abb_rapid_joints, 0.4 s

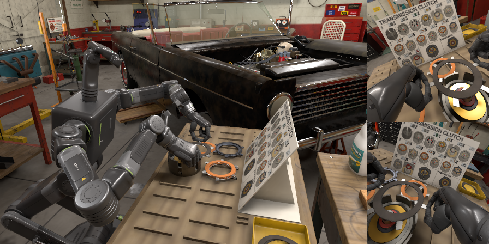R joints 88 52 -61 128 -124 86 -94, 507 -144 93, 11 33 -94, 98 -18 5, 0, tips 17 41 106, 19 51 107, 7 44 69, -10 41 61, -21 40 55. L joints 104 36 -81 112 64 -67 76, 536 14 94, -2 -34 -94, -98 19 -5, 0, tips 17 -41 106, 20 -50 107, 7 -44 68, -10 -42 60, -21 -41 54. Torso joints 147. Base. Camera 589 -1014 642, -11 91 -40, 99 11 -3
T_ROB_R: MoveAbsJ [87.6,52.0,-60.6,128.3,-124.4,86.1,-94.1], vmax, fine, tool0;
T_ROB_R: g_MoveTo 0.0;
T_ROB_R: Set_thumb [16.6,40.8,105.8];
T_ROB_R: Set_index [19.3,51.3,107.1];
T_ROB_R: Set_middle [6.5,43.6,68.6];
T_ROB_R: Set_ring [-9.9,41.0,60.8];
T_ROB_R: Set_little [-21.4,40.1,55.0];
T_ROB_L: MoveAbsJ [104.0,36.1,-81.0,112.4,63.7,-67.1,76.4], vmax, fine, tool0;
T_ROB_L: g_MoveTo 0.0;
T_ROB_L: Set_thumb [17.2,-41.0,106.0];
T_ROB_L: Set_index [19.7,-49.9,107.2];
T_ROB_L: Set_middle [6.9,-44.4,67.6];
T_ROB_L: Set_ring [-9.7,-41.6,60.1];
T_ROB_L: Set_little [-21.5,-40.6,54.3];
Set_torso [146.8];
Set_base [0.0,0.0,0.0];

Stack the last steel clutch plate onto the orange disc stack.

T_ROB_R: MoveAbsJ [87.5,50.2,-61.2,120.2,-125.1,82.2,-99.5], vmax, fine, tool0;
T_ROB_R: Set_thumb [17.6,42.6,104.9];
T_ROB_R: Set_index [19.2,50.6,106.8];
T_ROB_R: Set_middle [6.5,43.6,68.8];
T_ROB_R: Set_ring [-9.9,41.0,61.1];
T_ROB_R: Set_little [-21.3,40.1,55.3];
T_ROB_L: MoveAbsJ [103.4,32.0,-81.3,103.1,64.5,-64.4,71.1], vmax, fine, tool0;
T_ROB_L: Set_thumb [18.1,-43.5,104.7];
T_ROB_L: Set_index [20.0,-48.1,106.3];
T_ROB_L: Set_middle [6.9,-44.1,67.1];
T_ROB_L: Set_ring [-9.7,-41.5,59.5];
T_ROB_L: Set_little [-21.2,-40.6,53.6];
Set_torso [148.2];
Set_base [0.0,-0.1,0.0];
